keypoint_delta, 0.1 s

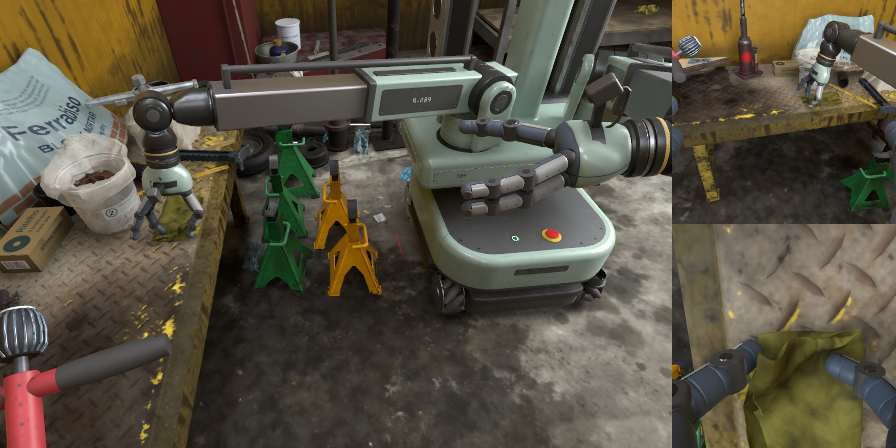R -347 554 592, -6 97 -22, -99 -8 -8, 63, tips 0 -22 146, 12 82 143, -12 35 146. L 148 264 388, -96 18 20, 20 0 98, 126, tips 0 75 145, 12 -74 147, -12 -74 147. Camera 1024, -3 68 73, 100 4 0

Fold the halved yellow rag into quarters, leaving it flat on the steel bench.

R502498499495500501504500502t500503500i500500500m500500500 L500500500499501500499501500
